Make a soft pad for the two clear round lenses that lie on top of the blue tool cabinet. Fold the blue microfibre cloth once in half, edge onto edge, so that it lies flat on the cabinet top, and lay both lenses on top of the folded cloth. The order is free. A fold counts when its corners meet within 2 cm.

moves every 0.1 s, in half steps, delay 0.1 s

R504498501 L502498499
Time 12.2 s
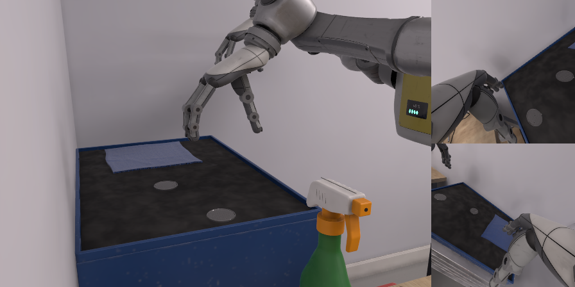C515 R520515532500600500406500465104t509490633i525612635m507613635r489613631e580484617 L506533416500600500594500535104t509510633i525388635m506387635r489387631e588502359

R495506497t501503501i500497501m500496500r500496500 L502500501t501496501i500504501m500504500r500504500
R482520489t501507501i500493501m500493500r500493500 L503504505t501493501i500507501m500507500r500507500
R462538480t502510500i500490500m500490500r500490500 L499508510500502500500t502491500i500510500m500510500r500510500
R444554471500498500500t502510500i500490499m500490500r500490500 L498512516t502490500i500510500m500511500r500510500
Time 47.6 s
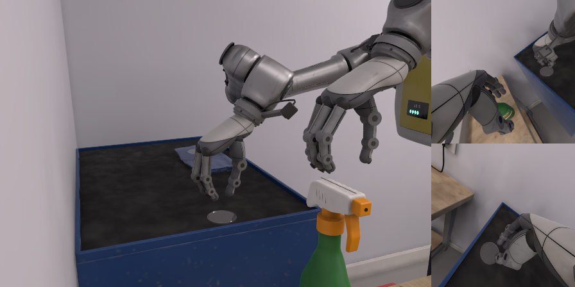C515 R504566422499600499406499466016t516534634i525566636m506565636r489562632e527532518 L549538385500600500594500534062t512488634i524410636m507410636r489409632e638489332

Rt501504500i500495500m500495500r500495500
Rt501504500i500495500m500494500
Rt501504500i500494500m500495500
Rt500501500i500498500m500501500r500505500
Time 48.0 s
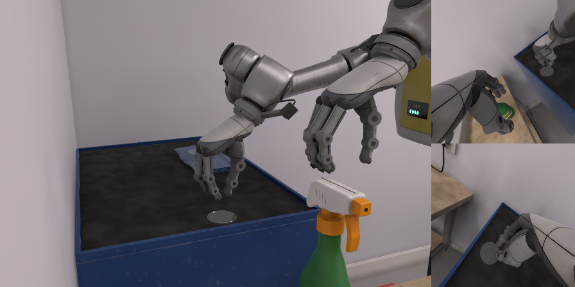C515 R504566422499600499406499466005t517538634i525560636m506559636r489556632e527532518 L549538385500600500594500534062t512488634i524410636m507410636r489409632e638489332

R503504497t499496500i500507499m500509499r500509499
R505514489t499492500i500512500m500512500
R505514489t498490500i500514500m500513500r500510500
R501508496t498490500i500512500m500511500r500511501
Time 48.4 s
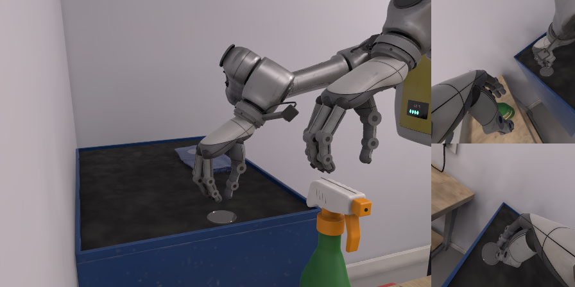C515 R504567421499600499406499465011t516536634i525563635m506564635r489563631e528533517 L549538386500600500594500534062t512488634i524410636m507410636r489409632e638489332

Rt498489500i500511500m500511500r500512500
R501498502t498489500i500511500m500511500r500512500
Rt498489500i500511500m500511500r500513500
Rt498489500i500511500m500511500r500513500
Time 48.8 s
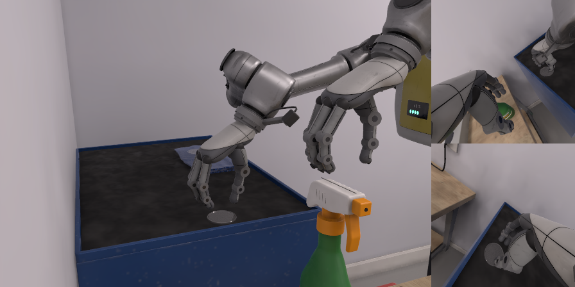C515 R504568420499600499406499466040t514523634i525579635m507579635r489577631e528533517 L549538385500600500594500534062t512488634i524410636m507410636r489409632e638489332

Rr500509500
hold
hold
R501510502
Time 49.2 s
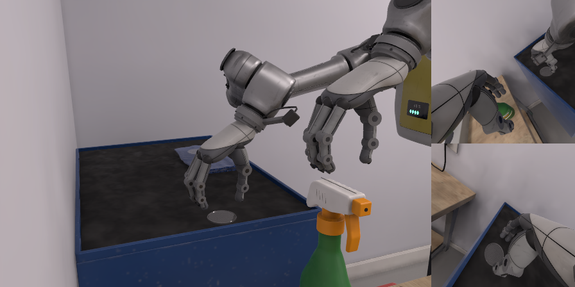C515 R504568420499600499406499466061t512513634i525589635m507589635r489590631e528533516 L549538385500600500594500534062t512488634i524410636m507410636r489409632e638489332

R501520502498500499500
R501524502
R501522502t501504500i500498500m500498500r500498500
R501520502t501507500i500495500m500495500r500495500
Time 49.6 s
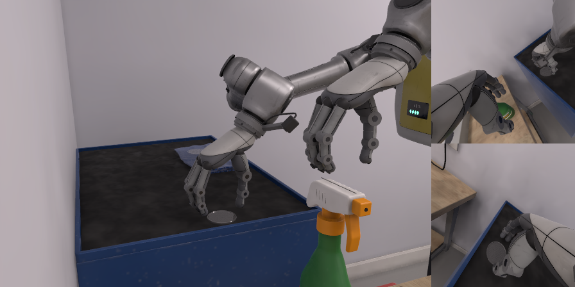C515 R504572420499600498406499466061t512512634i525589635m507590635r489590631e528535517 L549538385500600500594500534062t512488634i524410636m507410636r489409632e638489332

R501516502i500495500m500495500
R501508502t501505500i500495500m500495500r500495500
Ri500495500m500495500r500495500
Ri500495500m500495500r500495500
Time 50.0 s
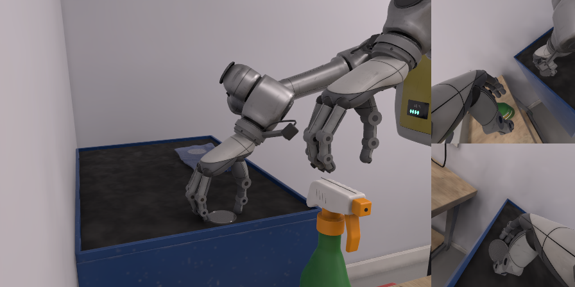C515 R504575420500600498406499466051t513517634i525584635m507584635r489585631e529536517 L549537386500600500594500534062t512488634i524410636m507410636r489409632e638489332

R500506500t501504500i500495500m500495500r500495500
Rt500501500i500495500m500499500r500495500
Ri500495500m500501500r500495500
Rt500505500i500499500m500499500r500496500
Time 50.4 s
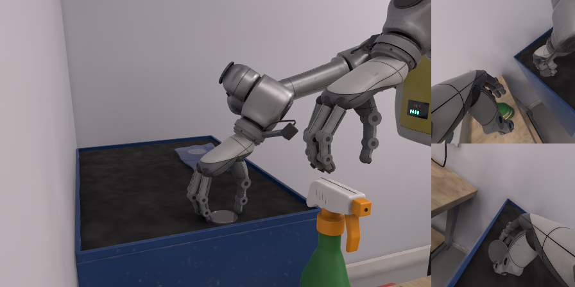C515 R504575420500600498406499465047t513517634i525579635m506580636r489579631e529536517 L549538386500600500594500534062t512488634i524410636m507410636r489409632e638489332

Rt501509499i499497499m500497499r500497500
Rt501509499
Rt501510498i500496499m500497499r500498500
Rt501509499m500497500
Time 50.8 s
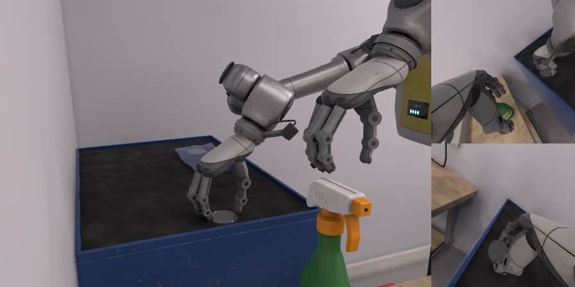C515 R504575420500600498406499465043t513519634i524576635m506579635r489574631e529536517 L549538386500600500594500534062t512488634i524410636m507410636r489409632e638489332

Rt500506499i500498500
Rt500506500
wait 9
R501498504
R501488504
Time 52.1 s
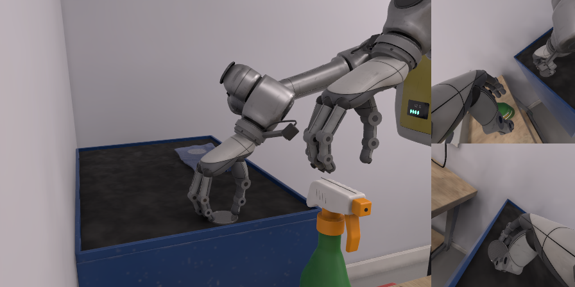C515 R504575419499600498406499466038t514523634i525575635m506578635r489573631e529536517 L549538386500600500594500534062t512488634i524410636m507410636r489409632e638489332

R501476502e499496496
R501464502
R503460503
R501462502
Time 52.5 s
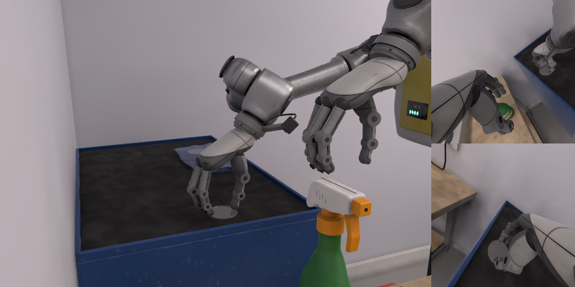C515 R504571420500600498406499465038t514523634i525575635m506579635r489573631e528535517 L548538385500600500594500534062t512488634i524410636m507410636r489409632e638489332

R501476502
hold
hold
hold
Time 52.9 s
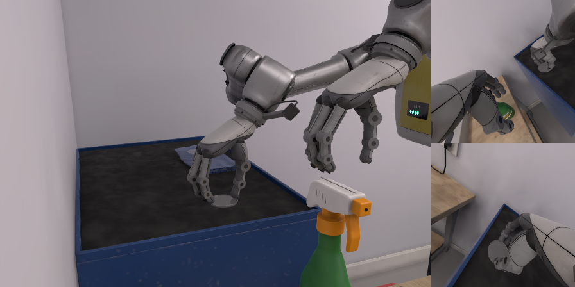C515 R504566420499600498406499465038t514523634i525575635m506579635r489573631e527532516 L549538385500600500594500534062t512488634i524410636m507410636r489409632e638489332

R500494525
R495490548
R490488578e494508569
R488486598e496508586
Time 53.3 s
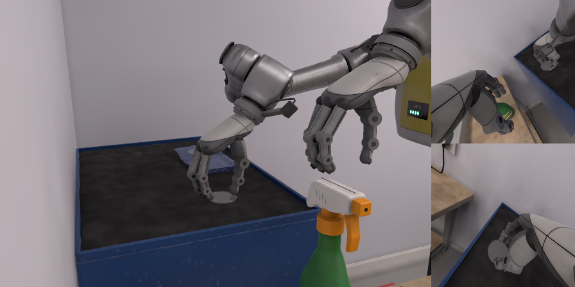C515 R503565424499600498406498466038t514523634i525575635m506579635r489573631e527531521 L549538385500600500594500534062t512488634i524410636m507410636r489409632e638489332

R488488607e499504599
R488492608e503500598
R488496608e509500600
R486500608e515500599
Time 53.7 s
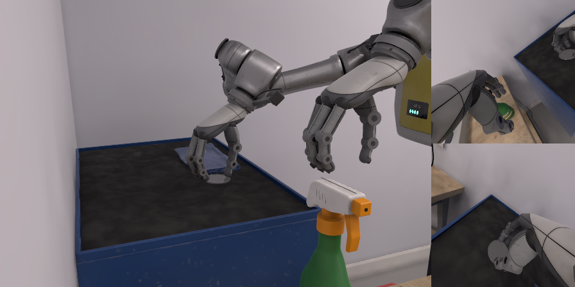C515 R501563446499600498406498466038t514523634i525575635m506579635r489573631e526532541 L549538386500600500594500534062t512488634i524410636m507410636r489409632e638489332

R486502608e521498601
R488502608e527496600
R488502608502500501500e532492597
R488502608e538492593
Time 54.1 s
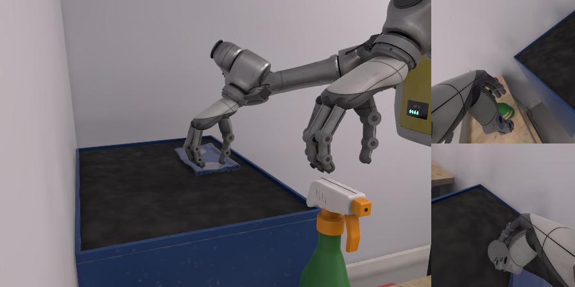C515 R498563468499600498406498465038t514523634i525575635m506579635r489573631e531532564 L549538386500600500594500534062t512488634i524410636m507410636r489409632e638489332

R487502604e542488592
R488504600e544484584
R492506587
R493512573
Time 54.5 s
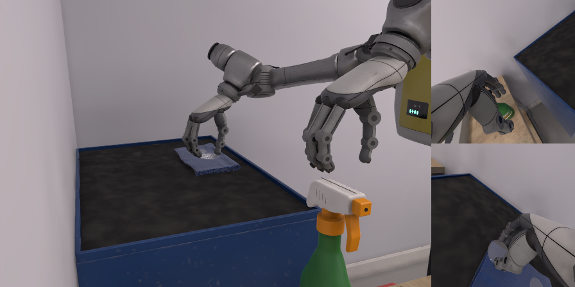C515 R495564491498600498406498465038t514523634i525575635m506579635r489573631e540529585 L549538386500600500594500534062t512488634i524410636m507410636r489409632e638489332

R494520552
R495528534
R498528516
R500522506t500505499
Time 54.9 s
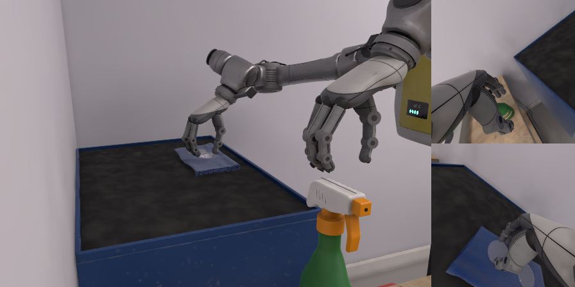C515 R493568503499600498406498465038t514523634i525575635m506579635r489573631e547527595 L549538386500600500594500534062t512488634i524410636m507410636r489409632e638489332

R504512501t500502499i500501500m500500499r500504500
Rt499497500i500506501m500504500r500509500
Rt499493500i500510500m500507500r500513500
Rt499492500
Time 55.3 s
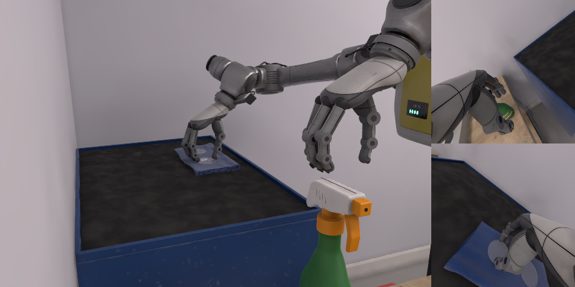C515 R493572504499600498406498465039t514523634i525577635m507580635r489577631e548529595 L548538386500600500594500534062t512488634i524410636m507410636r489409632e638489332

Rt499495500
hold
hold
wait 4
R503498497
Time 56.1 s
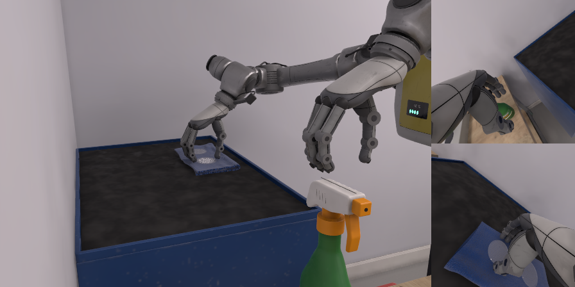C515 R493572504499600498406498465054t513516634i525586635m507586635r489586631e548529595 L549538386500600500594500534062t512488634i524410636m507410636r489409632e638489332

hold
hold
hold
R502474501
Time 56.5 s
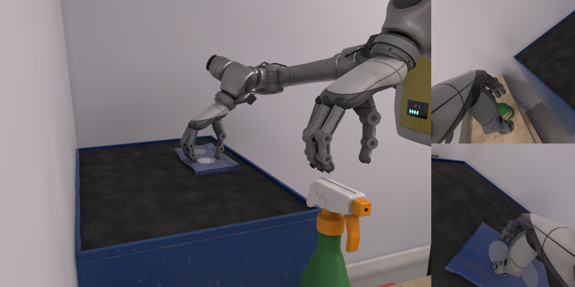C515 R493572503499600499406498465054t513516634i525586635m507586635r489586631e548529595 L549538386500600500594500534062t512488634i524410636m507410636r489409632e638489332

R503450505t500499500i500501500m500501500r500501500
R505434520t499496500i500505500m500505500r500505500
R508430541t499492500i500508500m500508500r500508500
R507430566t499491500i500509500m500509500r500509500e534454544
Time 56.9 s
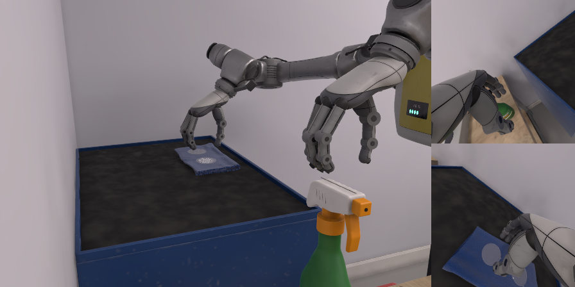C515 R493561506499600498406498465059t512513634i525589635m507589635r489589631e548524596 L548538386500600500594500534062t512488634i524410636m507410636r489409632e638489332

R509432585e548450552
R509434591
R509436589
R508446572
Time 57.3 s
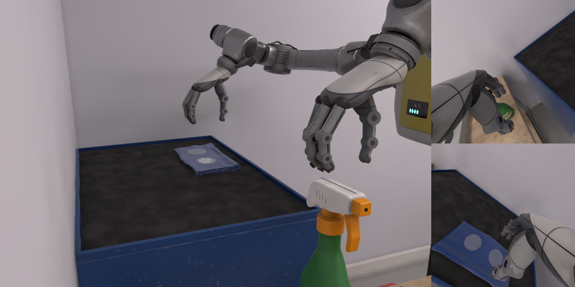C515 R495547524498600498406498465074t511506634i525596635m507596635r489597631e559512608 L549538386500600500594500534062t512488634i524410636m507410636r489409632e638489332

R505460551
R504478526
hold
hold
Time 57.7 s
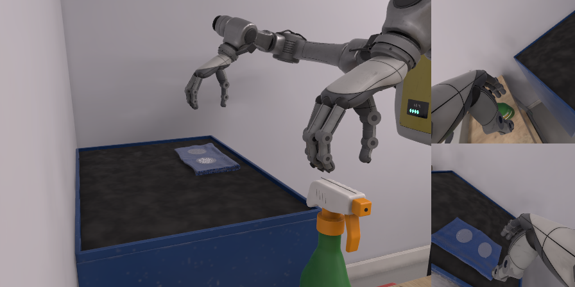C515 R495540533499600498406498465074t511506634i525596635m507596635r489597631e568502615 L549538386500600500594500534062t512488634i524410636m507410636r489409632e638489332

R502500501
R501500504
R490504516502498507500
R475512533505498514500
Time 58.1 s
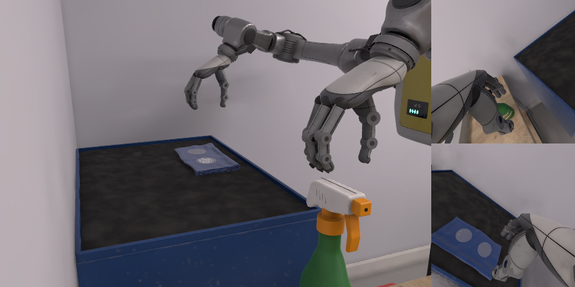C515 R495540534498600499406498465074t511506634i525596635m507596635r489597631e568502615 L548538386500600500594500534062t512488634i524410636m507410636r489409632e638489332

R457522553507496520500
R445528568507494527500
R439530575508492531500
R436530576508492531500
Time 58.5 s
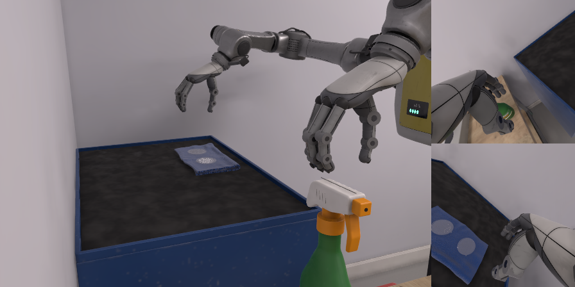C515 R484546546482598503409485461074t511506634i525596635m507596635r489597631e574500618 L549538386500600500594500534062t512488634i524410636m507410636r489409632e638489332

R436532578508494531500
R436532578508494533500
R436532576510492534500
R436534576510492532500e498524501
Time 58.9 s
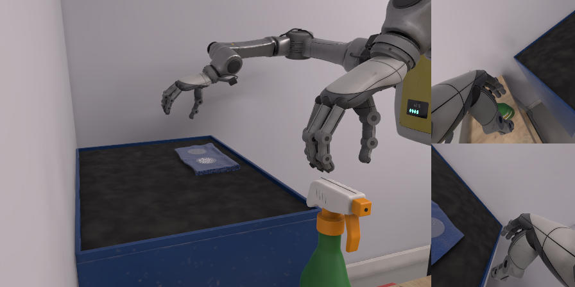C515 R468552563460591507417467455074t511506634i525596635m507596635r489597631e579499620 L548538386500600500594500534062t512488634i524410636m507410636r489409632e638489332

R437534574508494531500e484498492
R437530572508496531500e470480482
R449522559508496525500e468486481
R466514543506496518500e473498485
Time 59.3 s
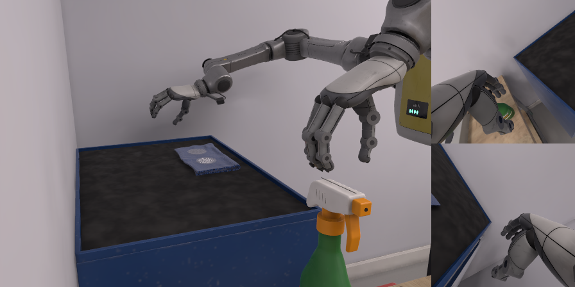C515 R454560579441580511428454449074t511506634i525596635m507596635r489597631e576499619 L548538386500600500594500534062t512488634i524410636m507410636r489409632e638489332

R481506526503498511500e484506492
hold
hold
hold
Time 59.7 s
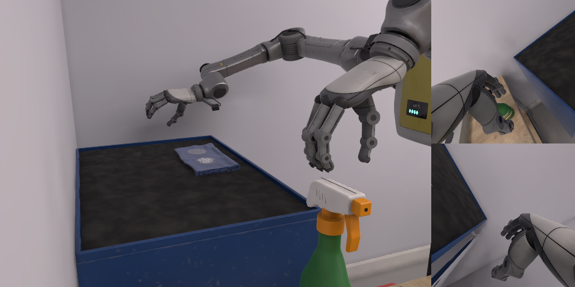C515 R450561584436576511432450447074t511506634i525596635m507596635r489597631e573498617 L548537386500600500594500534062t512488634i524410636m507410636r489409632e638489332

hold
R502498499
hold
hold
hold
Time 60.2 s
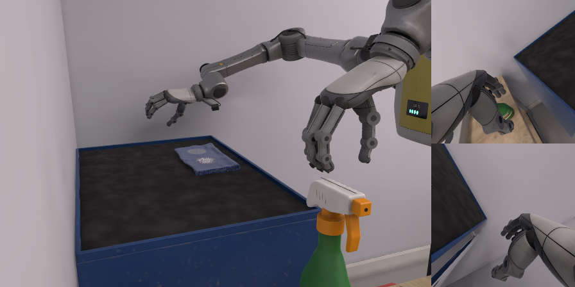C515 R450561584436576511431450447074t511506634i525596635m507596635r489597631e573498617 L548538386500600500594500534062t512488634i524410636m507410636r489409632e638489332

hold
R505496497
R505496495
hold
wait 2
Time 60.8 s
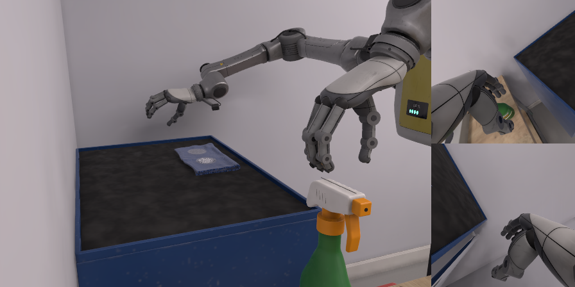C515 R450561583436576511431450447074t511506634i525596635m507596635r489597631e573499617 L548538386500600500594500534062t512488634i524410636m507410636r489409632e638489332

hold
hold
hold
hold
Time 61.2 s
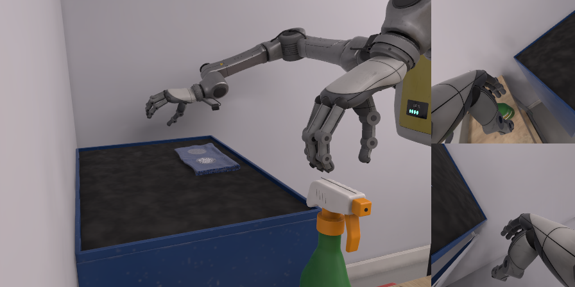C515 R450561583436576511431450447074t511506634i525596635m507596635r489597631e573499617 L548538386500600500594500534062t512488634i524410636m507410636r489409632e638489332

hold
hold
hold
hold
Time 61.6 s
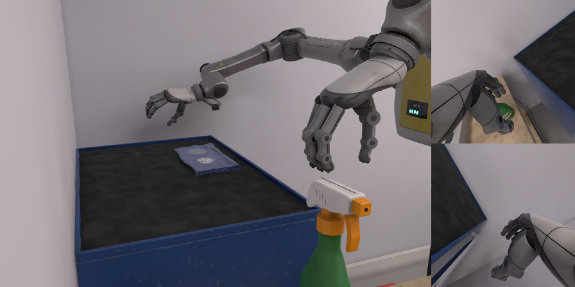C515 R450561583436576511431450447074t511506634i525596635m507596635r489597631e573499617 L548538386500600500594500534062t512488634i524410636m507410636r489409632e638489332

done
